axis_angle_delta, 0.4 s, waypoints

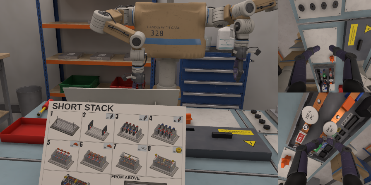R 326 -141 83, -1 -1 -100, -83 -56 1, 8, tips 0 -12 145, 0 12 146. L 347 333 225, 0 0 -100, 100 0 0, 24, tips 0 20 146, 0 -20 146. Base. Camera 1551 26 537, -94 -12 -32, -13 99 1

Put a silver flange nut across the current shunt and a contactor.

right position: -0.1 0.9 -1.1; rotation: 0.70 -0.59 0.40 0.4; gripper: 0.0; thumb: 0.0 0.7 -0.3; index: 0.0 -1.1 -0.4
left position: 0.0 0.0 0.1; rotation: -0.94 0.26 0.23 0.2; gripper: 2.4; thumb: 0.0 -0.1 0.0; index: 0.0 0.0 0.0
base: 0.0 0.1 0.0
